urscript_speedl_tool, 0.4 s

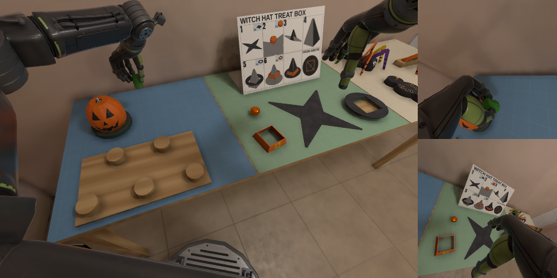R 288 217 375, 0 100 0, 15 0 99, 96, tips 15 -12 123, 21 106 124, 4 106 125, -13 107 122, -28 104 102. L -258 357 560, 0 100 1, 87 0 -50, 22, tips 15 -25 125, 22 -62 126, 4 -63 126, -12 -56 122, -28 -57 109. Base. Camera 513, 0 79 62, 100 0 0

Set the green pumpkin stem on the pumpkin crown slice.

speedl(in_tool([0.000, 0.000, 0.000, 0.00, 0.00, 0.00]), a=5) # right
rq_move(0) # right
set_thumb([0.000, 0.000, 0.000]) # right
set_index([0.000, 0.000, 0.000]) # right
set_middle([0.000, 0.000, 0.000]) # right
set_ring([0.000, 0.000, 0.000]) # right
set_little([0.000, 0.000, 0.000]) # right
speedl(in_tool([-0.131, -0.064, -0.044, -0.01, -0.01, -0.67]), a=5) # left
rq_move(235) # left
set_thumb([0.000, 0.000, 0.000]) # left
set_index([0.000, 0.000, 0.000]) # left
set_middle([0.000, 0.000, 0.000]) # left
set_ring([0.000, 0.000, 0.000]) # left
set_little([0.000, 0.000, 0.000]) # left
set_base([0.000, 0.000, 0.000])
